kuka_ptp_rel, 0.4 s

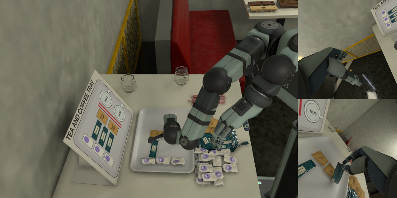R joints 90 -19 0 61 74 -50 81, 458 -284 96, -15 -34 -93, -38 -85 37, 0, tips 10 32 103, 14 45 104, 5 38 53, -9 36 47. L joints 163 21 48 114 52 -20 -3, 471 117 457, 0 0 -100, -100 0 0, 81, tips 13 10 103, 18 -89 104, 3 -89 105, -11 -90 102. Torso joints 839. Base. Camera 842 529 1065, -27 -70 -66, -91 42 -7

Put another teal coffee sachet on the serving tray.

R: PTP_REL {A1 -0.19, A2 -3.00, A3 -2.12, A4 -1.35, A5 -4.51, A6 -3.45, A7 2.85}
L: PTP_REL {A1 -0.04, A2 -0.08, A3 0.02, A4 -0.05, A5 0.00, A6 0.00, A7 0.03}
